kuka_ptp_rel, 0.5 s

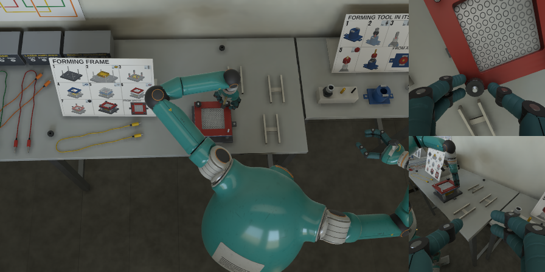R joints 48 59 25 118 -64 91 -109, 399 -217 322, 23 86 -45, 97 -24 4, 40, tips 0 -29 146, 12 28 146, -12 28 146. L joints 77 98 -55 126 -80 84 144, 379 334 103, 0 -1 -100, -9 100 -1, 32, tips 0 25 145, 12 -24 147, -12 -24 147. Torso joints 443. Base. Camera -351 137 1784, 31 12 -94, 47 -88 4

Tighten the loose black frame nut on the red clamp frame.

R: GRIP(40.3)
L: PTP_REL {A1 -0.03, A2 0.04, A3 0.00, A4 -0.01, A5 0.01, A6 -0.03, A7 -0.05}
L: GRIP(17.6)
L: SET_thumb({thumb_x 0.0, thumb_y -7.8, thumb_z -0.4})
L: SET_index({index_x 0.0, index_y 5.5, index_z -0.2})
L: SET_middle({middle_x 0.0, middle_y 6.2, middle_z -0.3})
